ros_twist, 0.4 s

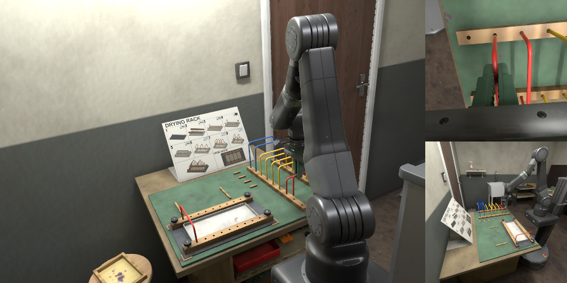R 426 -183 132, 0 0 -100, 100 0 0, 5. Base. Camera -362 469 690, 86 -35 -37, -41 -91 -10

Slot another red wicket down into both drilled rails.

twist: {linear: {x: -0.007, y: 0.135, z: 0.191}, angular: {x: 0.00, y: -0.01, z: 0.66}}
gripper: {position: 0.000}
cmd_vel: {linear: {x: 0.000, y: 0.000}, angular: {z: 0.000}}
